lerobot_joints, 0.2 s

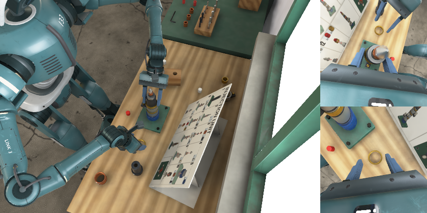R joints 64 46 -92 110 -115 52 1, 422 -99 54, 17 38 -91, 91 -41 0, 66. L joints 73 46 -91 110 -93 49 -22, 427 58 137, 8 -57 -82, -99 -14 0, 50. Torso joints 406. Base. Camera 682 -443 1032, -20 47 -86, 93 36 -2
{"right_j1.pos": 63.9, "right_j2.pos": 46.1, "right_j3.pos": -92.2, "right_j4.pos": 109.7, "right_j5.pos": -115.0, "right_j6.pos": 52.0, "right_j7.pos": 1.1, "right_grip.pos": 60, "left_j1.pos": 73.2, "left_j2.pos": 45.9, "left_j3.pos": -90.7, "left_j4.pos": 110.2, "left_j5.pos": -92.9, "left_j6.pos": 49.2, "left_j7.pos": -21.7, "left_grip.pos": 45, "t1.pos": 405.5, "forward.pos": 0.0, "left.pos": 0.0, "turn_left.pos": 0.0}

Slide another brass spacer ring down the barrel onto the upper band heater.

{"right_j1.pos": 63.9, "right_j2.pos": 46.1, "right_j3.pos": -92.2, "right_j4.pos": 109.7, "right_j5.pos": -115.0, "right_j6.pos": 52.0, "right_j7.pos": 1.1, "right_grip.pos": 60, "left_j1.pos": 73.1, "left_j2.pos": 45.9, "left_j3.pos": -90.7, "left_j4.pos": 110.2, "left_j5.pos": -93.1, "left_j6.pos": 49.0, "left_j7.pos": -21.7, "left_grip.pos": 37, "t1.pos": 405.6, "forward.pos": -0.2, "left.pos": -0.1, "turn_left.pos": 0.0}
